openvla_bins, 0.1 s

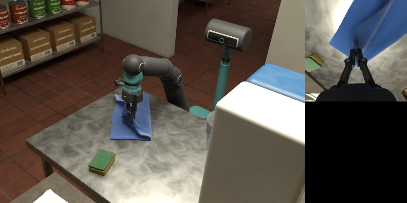R -89 63 1339, -7 86 51, 71 -32 63, 5. Camera 1769, 4 -83 -56

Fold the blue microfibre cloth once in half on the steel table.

128 128 128 128 128 128 0
